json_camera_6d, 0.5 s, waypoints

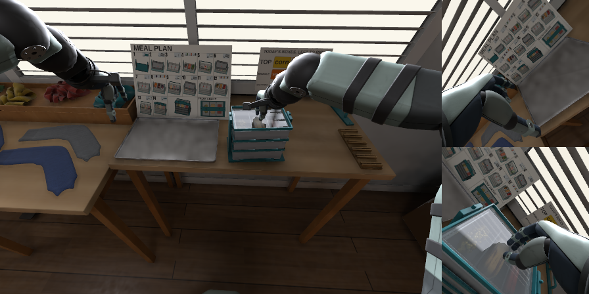R 126 -103 590, -1 58 81, -4 -81 58, 11, tips 12 27 104, 19 51 105, 5 51 105, -8 34 56. L -273 -106 495, -1 70 72, 5 71 -70, 58, tips 13 9 103, 13 -87 104, 5 -36 62, -8 -34 55. Base. Head 3 46. Camera 514, 0 -70 -72
{"right": {"position": [0.126, -0.103, 0.590], "rotation": [-0.999, 0.033, -0.030, -0.045, -0.813, 0.580], "gripper": 0.011, "thumb": [0.012, 0.027, 0.104], "index": [0.019, 0.051, 0.105], "middle": [0.005, 0.051, 0.105], "ring": [-0.008, 0.034, 0.056]}, "left": {"position": [-0.273, -0.106, 0.495], "rotation": [0.999, -0.032, 0.040, 0.051, 0.714, -0.698], "gripper": 0.058, "thumb": [0.013, 0.009, 0.103], "index": [0.013, -0.087, 0.104], "middle": [0.005, -0.036, 0.062], "ring": [-0.008, -0.034, 0.055]}, "base": [0.000, 0.000, 0.000], "head": [0.046, 0.799]}

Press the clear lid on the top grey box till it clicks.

{"right": {"position": [0.126, -0.124, 0.568], "rotation": [-0.999, 0.036, -0.029, -0.046, -0.812, 0.582], "gripper": 0.014, "thumb": [0.013, 0.025, 0.105], "index": [0.019, 0.051, 0.105], "middle": [0.005, 0.051, 0.105], "ring": [-0.008, 0.034, 0.056]}, "left": {"position": [-0.273, -0.107, 0.496], "rotation": [0.999, -0.032, 0.040, 0.051, 0.714, -0.698], "gripper": 0.058, "thumb": [0.013, 0.009, 0.103], "index": [0.013, -0.087, 0.104], "middle": [0.005, -0.036, 0.062], "ring": [-0.008, -0.034, 0.055]}, "base": [0.000, 0.000, 0.000], "head": [0.045, 0.799]}
